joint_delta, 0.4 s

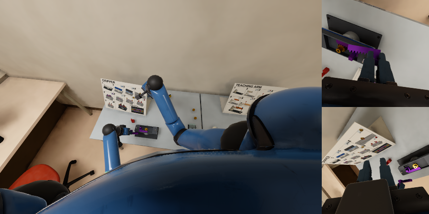R joints -20 16 120 0 -107 74, 538 -50 367, 44 16 -88, -70 -55 -45, 21. L joints 1 -12 107 18 -88 -18, 392 152 125, 13 -30 -94, 31 92 -25, 11. Torso joints 839. Base. Head -16 60. Camera 94 -18 948, 48 -13 -87, -27 -96 0

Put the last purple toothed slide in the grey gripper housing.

L429481531473532257490 B500500500
